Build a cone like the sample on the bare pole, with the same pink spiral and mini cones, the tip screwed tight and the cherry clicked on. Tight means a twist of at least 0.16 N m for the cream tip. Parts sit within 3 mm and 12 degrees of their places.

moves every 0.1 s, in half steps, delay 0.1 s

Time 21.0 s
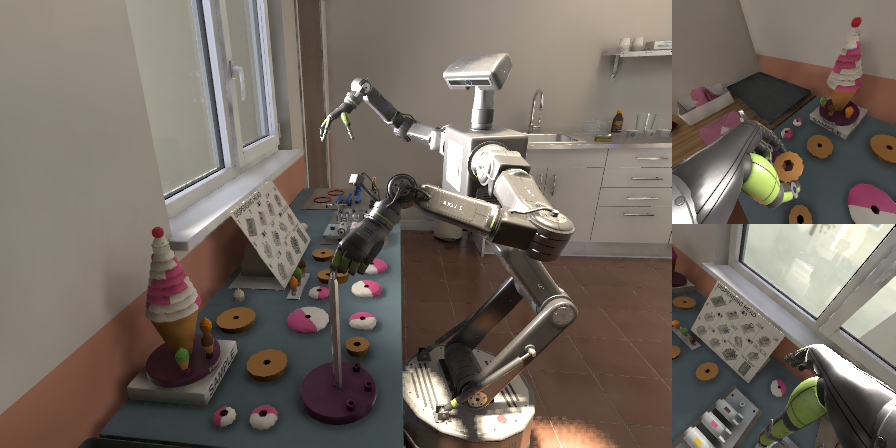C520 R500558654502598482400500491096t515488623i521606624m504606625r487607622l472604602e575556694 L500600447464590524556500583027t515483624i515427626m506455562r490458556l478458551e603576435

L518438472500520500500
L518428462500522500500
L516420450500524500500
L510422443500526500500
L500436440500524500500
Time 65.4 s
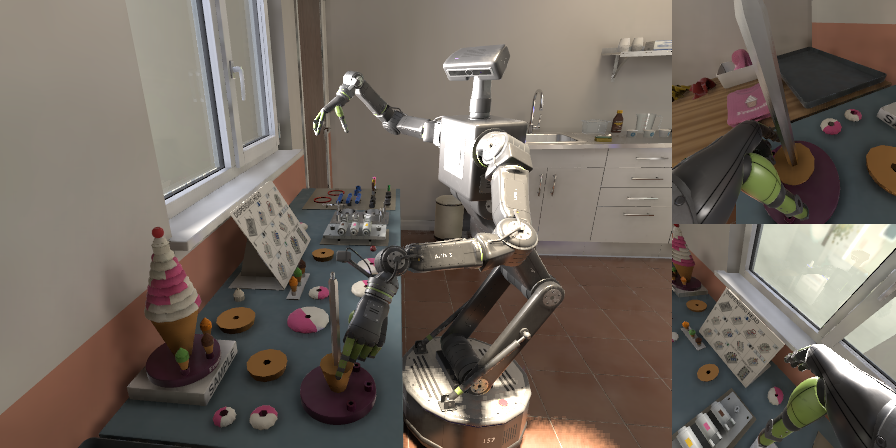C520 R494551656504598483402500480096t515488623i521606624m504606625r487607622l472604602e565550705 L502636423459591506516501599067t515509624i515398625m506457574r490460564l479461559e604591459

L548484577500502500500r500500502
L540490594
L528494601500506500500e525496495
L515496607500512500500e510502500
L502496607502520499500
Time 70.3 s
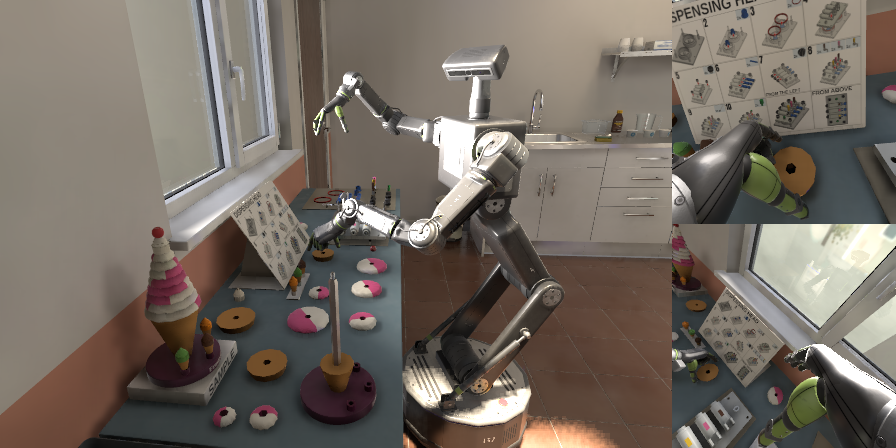C520 R494551657504598483402500480096t515488623i521606624m504606625r487607622l472604602e564550705 L483651592494590542599500516067t515509624i515398625m506457574r490460566l479461560e564612519

L503520497
L502512499
L502504499
L502500499
hold
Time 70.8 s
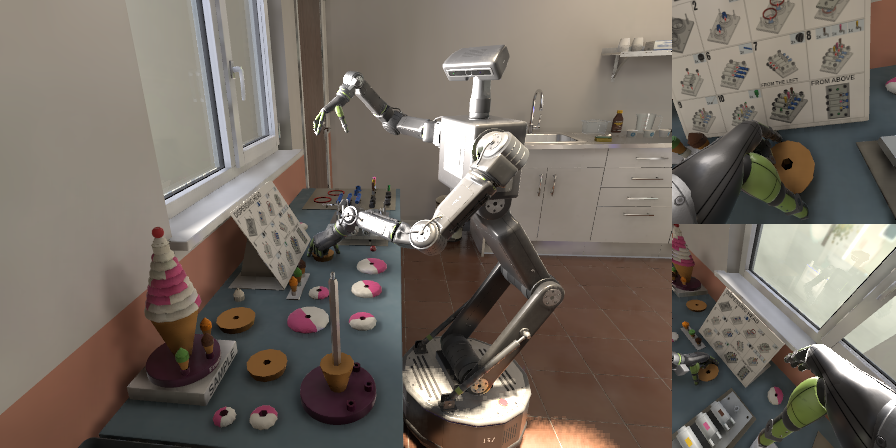C520 R494551656504598483402500480096t515488623i521606624m504606625r487607622l472604602e564550705 L483656593493590542599500516067t515509624i515398625m506457574r490460566l479461560e565613520

hold
Lt500494500i500507501
Li500508501
L502496499t500495500
Lt500495500i500504500
Lt500495500i500504500
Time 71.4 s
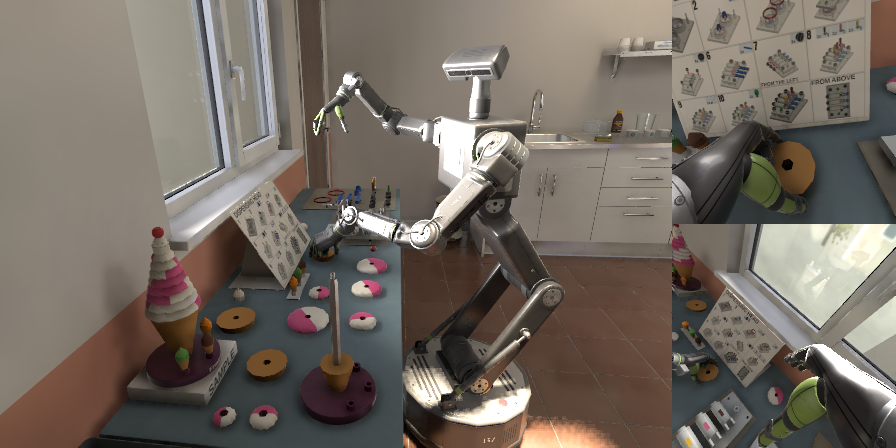C520 R494551656504598483402500480096t515488623i521606624m504606625r487607622l472604602e564550705 L483656593493590542599500516056t515503624i515406626m506457574r490460566l479461560e565613520

Lt500499500i500499500
Lt500495501i500505501m500500499r500500499l500500499
Lt500489501i501511501m500500497r500500497l500500497
Lt500485501i501516501l501500497
Lm500500497r500500497
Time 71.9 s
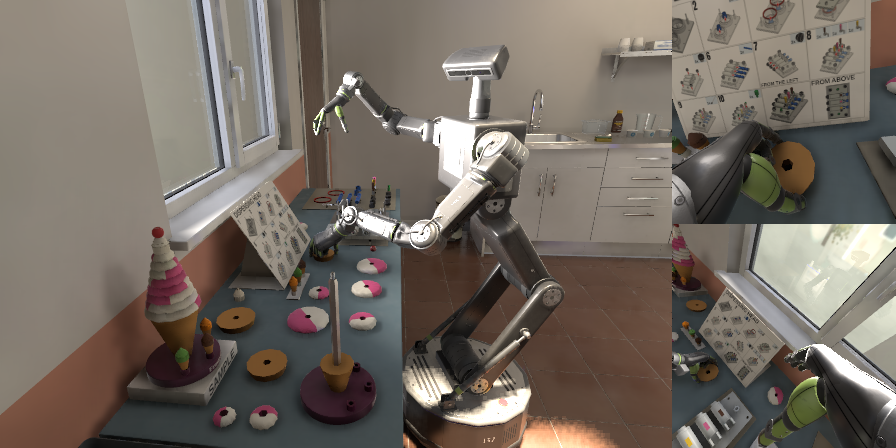C520 R494551656504598483402500480096t515488623i521606624m504606625r487607622l472604602e564550705 L483656593493590542599500516053t515500625i515407626m506457573r490460565l478461558e565613520

Lt501485501m500500497r500500497l501499497
Lm500500497
Lm500500497r500500497l500500498
L503496497m500500497r500499497l500500498
L503488495
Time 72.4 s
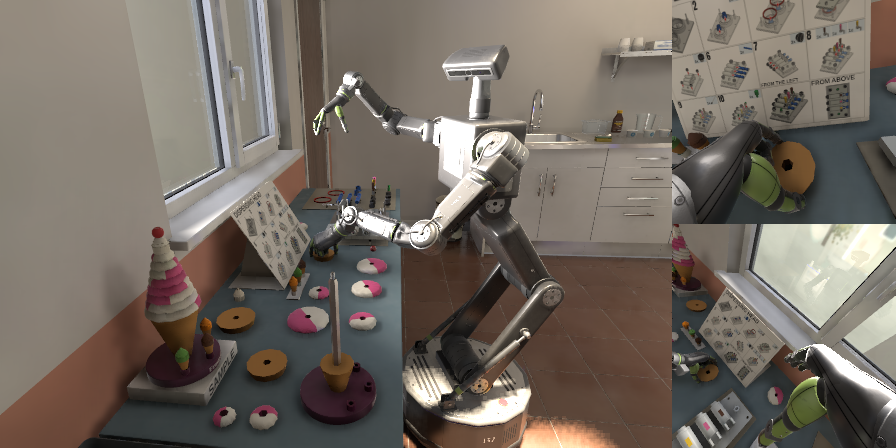C520 R494551656504598483402500480096t515488623i521606624m504606625r487607622l472604602e564550705 L483656593493590542599500516052t515500625i515408626m506457568r490460560l479460554e565613520

L504480489m500500497r500499498l500499498e495492484
L506468472e496490470
L509460451e503492453
L514456429i500514500m500499498r499499499l500499499e511492437
L516454412e518488424
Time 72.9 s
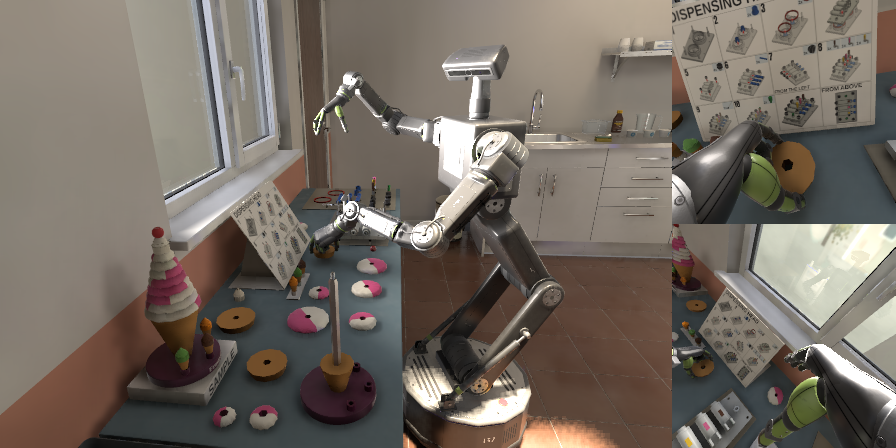C520 R494551656504598483402500480096t515488623i521606624m504606625r487607622l472604602e564550705 L484648585493590542599500516052t515499625i515408626m506457564r490459557l478459552e565612513

L518454402e521484418
L520456401i501514501m500499500r500498499e525480417
L520458398e529476419
L520456398e532472419
L521456400502498499500e534470425
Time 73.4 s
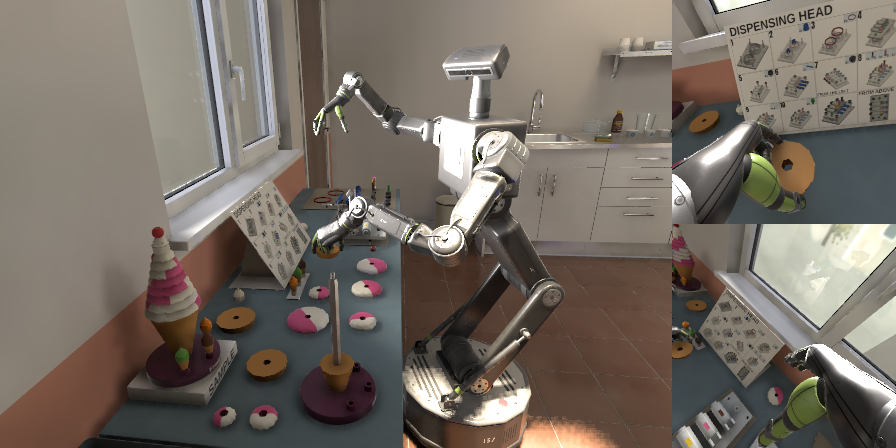C520 R494551656504598483402500480096t515488623i521606624m504606625r487607622l472604602e565550705 L490636555493590542599500516053t515500625i515408626m506455563r490457556l478459551e573606487

L521456400502492499500e538470433
L521454400500482500500e540470439
L523454399500474500500
L524454400500472500500
L524452403500470500500
